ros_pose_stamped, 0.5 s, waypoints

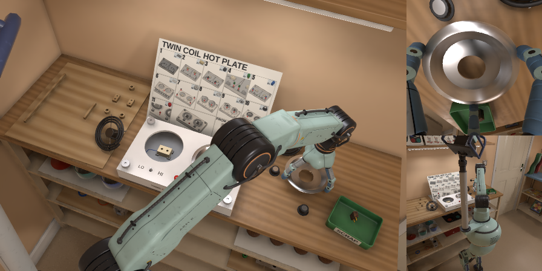R 505 -373 62, 1 0 -100, 51 -86 0, 137, tips 0 -83 146, 64 36 146, -64 36 146. Base. Camera -177 -218 1030, 57 17 -80, 35 -94 5
pose: {position: {x: 0.5053, y: -0.3729, z: 0.0621}, orientation: {x: 0.965, y: 0.262, z: 0.002, w: 0.001}}
gripper: {position: 0.1369}
thumb: {thumb_x: 0.0000, thumb_y: -0.0827, thumb_z: 0.1457}
index: {index_x: 0.0640, index_y: 0.0363, index_z: 0.1462}
middle: {middle_x: -0.0637, middle_y: 0.0358, middle_z: 0.1462}
base: {forward: 0.0000, left: 0.0000, turn_left: 0.000}

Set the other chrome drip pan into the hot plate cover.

pose: {position: {x: 0.4533, y: -0.2559, z: 0.0914}, orientation: {x: 0.859, y: 0.512, z: 0.003, w: 0.002}}
gripper: {position: 0.1224}
thumb: {thumb_x: 0.0000, thumb_y: -0.0731, thumb_z: 0.1485}
index: {index_x: 0.0505, index_y: 0.0288, index_z: 0.1485}
middle: {middle_x: -0.0507, middle_y: 0.0297, middle_z: 0.1485}
